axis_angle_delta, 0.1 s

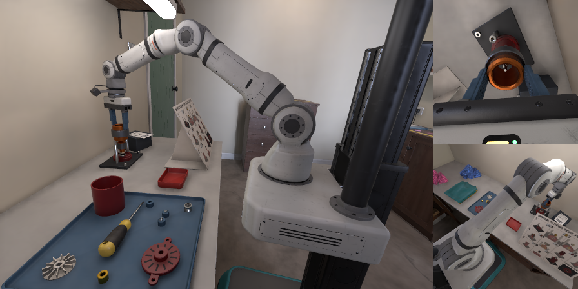R 741 -126 945, 0 0 -100, 98 -22 0, 58. Base. Camera 156 613 1164, 19 -93 -31, -97 -22 6

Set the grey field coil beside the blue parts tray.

position: -0.1 0.0 0.8; rotation: -0.18 -0.98 0.02 0.2; gripper: 4.8
